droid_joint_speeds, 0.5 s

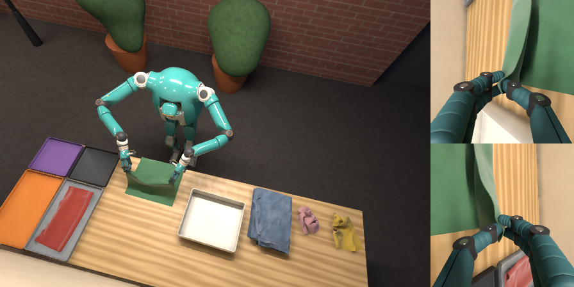R joints 66 58 -60 100 -132 45 -122, 622 -144 966, 69 34 -63, 67 0 74, 0, tips 0 -5 146, 12 2 145, -12 7 148. L joints 57 55 -47 100 -131 51 -131, 621 162 965, 70 -34 -63, -68 0 -74, 0, tips 0 4 146, 12 -4 147, -12 -5 147. Torso joints 486. Base. Camera 1099 491 2483, -48 -7 -87, -23 97 5

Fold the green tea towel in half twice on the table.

[-0.24, 0.05, -0.01, 0.26, -0.24, 0.04, 0.21, 1.00, 0.000, 0.000, 0.000, 0.000, 0.000, 0.000, 0.000, 0.000, 0.000, -0.26, 0.05, -0.02, 0.26, -0.22, -0.01, 0.20, 1.00, 0.000, 0.000, 0.000, 0.000, 0.000, 0.000, 0.000, 0.000, 0.000, 0.000, 0.000, 0.000, 0.000]
